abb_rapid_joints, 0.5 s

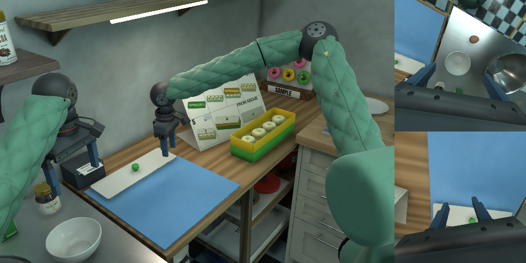R joints -35 135 26 100 123 -69 19, 766 -428 128, -1 0 -100, -15 99 0, 53. L joints 98 22 -67 94 99 -115 75, 740 -8 296, 0 0 -100, 0 100 0, 110. Torso joints 517. Base. Camera 159 413 759, 44 -76 -48, -88 -48 -4
T_ROB_R: MoveAbsJ [-35.3,134.6,26.1,100.3,123.4,-68.9,18.9], vmax, fine, tool0;
T_ROB_R: g_MoveTo 53.5;
T_ROB_L: MoveAbsJ [97.8,22.5,-66.7,93.8,99.4,-115.4,74.8], vmax, fine, tool0;
T_ROB_L: g_MoveTo 110.0;
Set_torso [516.9];
Set_base [0.0,0.0,0.0];

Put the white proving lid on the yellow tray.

T_ROB_R: MoveAbsJ [-46.7,138.8,35.4,88.7,123.1,-70.9,31.0], vmax, fine, tool0;
T_ROB_R: g_MoveTo 48.9;
T_ROB_L: MoveAbsJ [97.8,22.5,-66.7,93.9,99.4,-115.4,75.0], vmax, fine, tool0;
Set_base [-0.1,0.1,0.0];
